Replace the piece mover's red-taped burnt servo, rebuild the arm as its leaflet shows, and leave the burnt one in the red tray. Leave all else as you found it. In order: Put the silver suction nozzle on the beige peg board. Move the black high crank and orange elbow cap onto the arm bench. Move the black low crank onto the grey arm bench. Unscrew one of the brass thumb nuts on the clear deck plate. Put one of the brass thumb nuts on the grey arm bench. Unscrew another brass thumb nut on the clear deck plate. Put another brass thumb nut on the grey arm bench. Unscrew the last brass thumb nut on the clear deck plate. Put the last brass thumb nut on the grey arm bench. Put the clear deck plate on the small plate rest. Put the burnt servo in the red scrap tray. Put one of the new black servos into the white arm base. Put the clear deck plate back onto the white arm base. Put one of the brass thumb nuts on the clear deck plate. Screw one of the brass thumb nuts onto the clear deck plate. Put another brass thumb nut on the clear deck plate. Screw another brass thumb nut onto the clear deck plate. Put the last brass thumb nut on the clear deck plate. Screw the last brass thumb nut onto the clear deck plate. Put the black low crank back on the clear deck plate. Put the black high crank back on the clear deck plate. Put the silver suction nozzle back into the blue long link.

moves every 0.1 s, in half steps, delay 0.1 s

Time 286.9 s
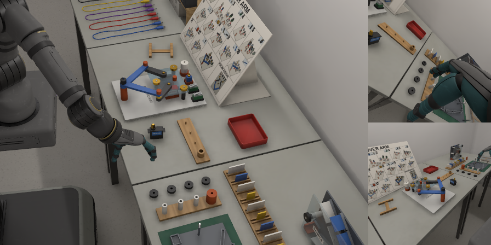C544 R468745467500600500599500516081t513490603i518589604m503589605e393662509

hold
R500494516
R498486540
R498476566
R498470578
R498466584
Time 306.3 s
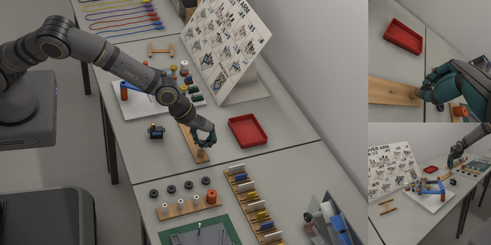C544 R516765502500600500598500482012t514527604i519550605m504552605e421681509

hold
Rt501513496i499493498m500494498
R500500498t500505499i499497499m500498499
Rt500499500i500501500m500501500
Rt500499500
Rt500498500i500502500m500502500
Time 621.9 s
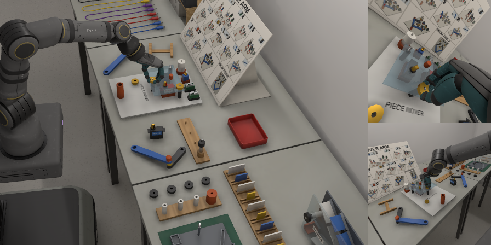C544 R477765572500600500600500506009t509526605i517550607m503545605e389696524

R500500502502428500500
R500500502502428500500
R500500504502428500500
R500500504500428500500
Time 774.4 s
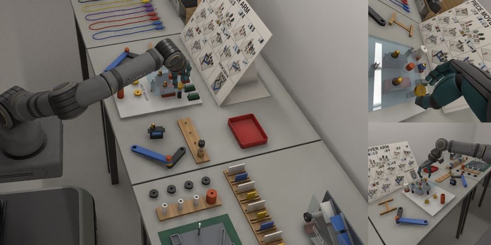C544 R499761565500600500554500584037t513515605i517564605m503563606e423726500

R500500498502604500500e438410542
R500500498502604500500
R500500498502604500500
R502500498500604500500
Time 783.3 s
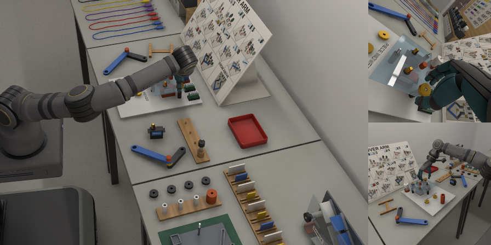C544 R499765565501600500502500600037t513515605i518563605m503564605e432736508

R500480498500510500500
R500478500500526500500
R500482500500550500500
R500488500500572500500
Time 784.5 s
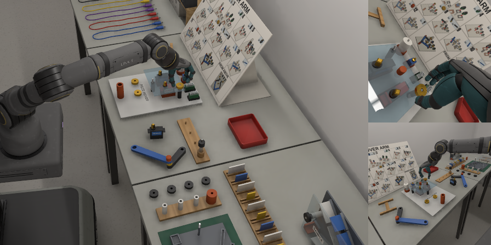C544 R499762565500600499585501553036t513515605i518563605m503564605e414712505

R502496496500604498500
R502494498500604498500
R502494498500604498500e510498572
R502496498500604498500
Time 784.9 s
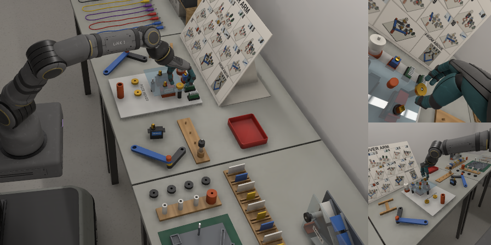C544 R499762565499600500600501501036t513515605i518563605m503564605e409705518

R502498498500604498500
R500500500500604498500
R500500500498596500500
R498500500498582500500
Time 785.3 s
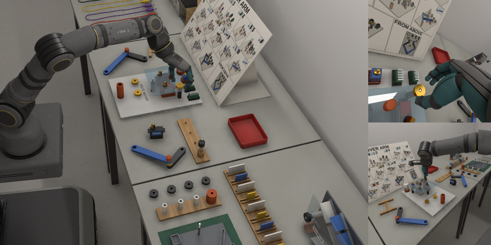C544 R499761565500600501586500449036t513515605i518563605m503564605e413707528

R498506500498558500500
R498514500498534500500
R498520498
R500522500
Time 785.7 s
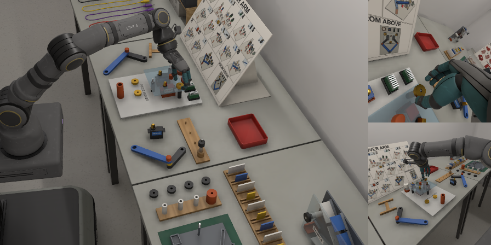C544 R499762565501600500562500421036t513515605i518563605m503564605e419713535

R500518498
hold
hold
hold
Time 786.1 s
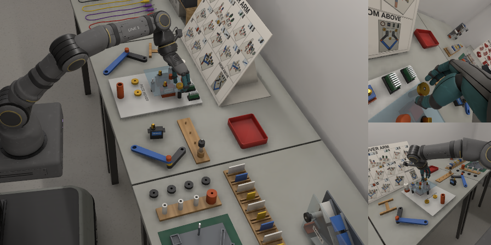C544 R499765565501600500560499420036t513515605i518563605m503564605e420713536

hold
Rt499504500i500496500m500497500
Rt499506500i500495500m500495500
Ri500495500m500495500
Rt500506500i500495500m500495500
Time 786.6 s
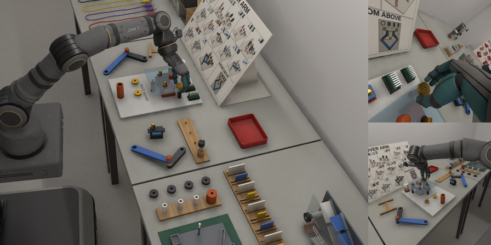C544 R499765565501600500560499420029t512519605i518560605m503561605e420713536

Rt500501500i500495500m500495500
Ri500495500m500495500
Ri500495500m500495500
Ri499500500m500495500
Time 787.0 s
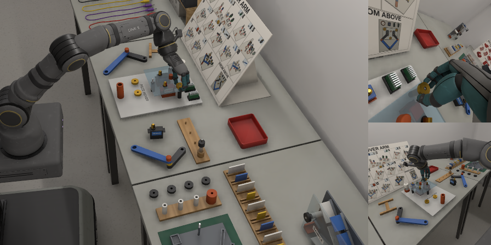C544 R499765565501600500560499420023t512520605i518555606m503555605e420713536

Rm500495500
Rm500495500
Rt500504499i500496499m500500499
Rt501510498i500492498m500498499
Rt501515496i500490497m500497498
Rt501514497
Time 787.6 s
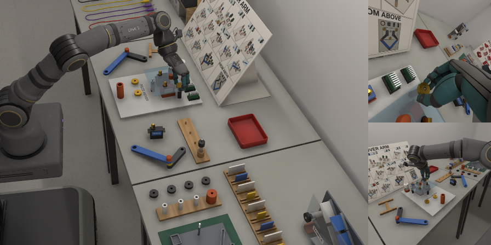C544 R499765565501600500560499420019t512521604i518554605m503551605e420713536

Rt501513497
R500498498502496500500
R500498498502482500500
R500498498500466500500e484480470
R500498500500450500500
R502498500500440500500
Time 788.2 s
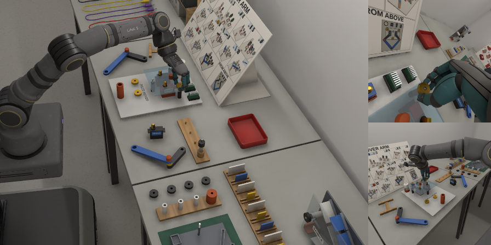C544 R499765565501600500565500424019t512521605i518554605m503551605e418712534

R502498502500434500500
R500498502500432500500
R500498502500430500500
R500498502500430500500
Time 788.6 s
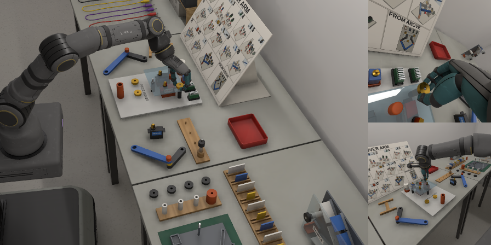C544 R499765565500600500586500449018t512522605i518554605m503551605e414708528

R500498502500430500500t501513496i499490497m501496498
R500498502500432500500e484494454
R500498502502432500500t502514496
R500498502502432500500i500489497
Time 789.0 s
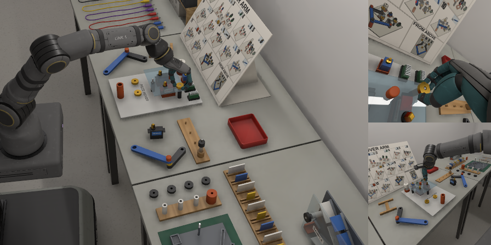C544 R499765565500600500599500483018t512522604i517554605m503551605e410705522

R500498502502432500500t502514496i500488496
R500498504500432500500t502516496i500487496m500495498
R500498504500432500500
R498498502500432500500
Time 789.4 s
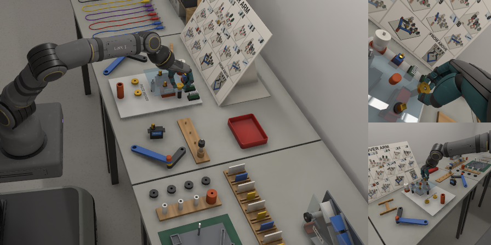C544 R499765565500600500597500524018t512522604i518554605m503551605e410707512

R498498502500430500500e534554434
R498498502500430500500
R498498502502430500500
R498498502502430502500
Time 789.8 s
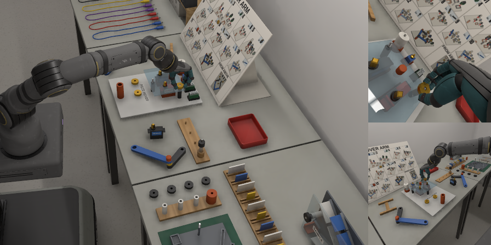C544 R500765565501600500585500553018t511522604i519554605m503551605e414713504

R496500504500432502500t504516495
R496500504500432502500
R496500502500430500500
R496500502500430502500
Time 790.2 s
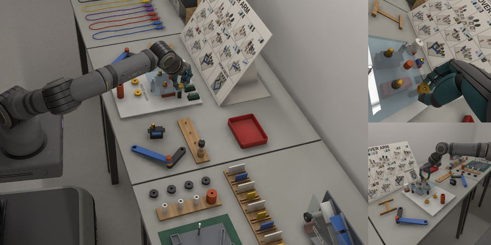C544 R500765565501600500561500579018t511522604i519554605m503551605e420723499

R494502502500430502500
R494502502500432502500
R494502502500434502500
R494500502498442502500
